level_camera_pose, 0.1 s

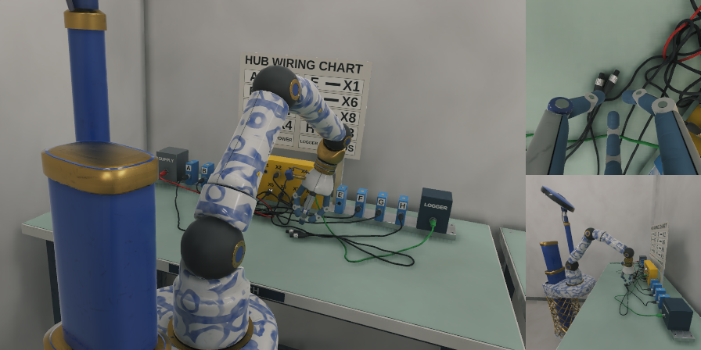R 147 487 1147, -25 96 8, 30 0 95, 29, tips 0 -22 147, 19 11 147, -19 11 147. Base. Camera 545, 2 31 95, 100 -6 0
R537622537475596508530500595029t500500500i500500500m500500500 B500500500

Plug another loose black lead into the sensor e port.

R532626539474596508531500595028
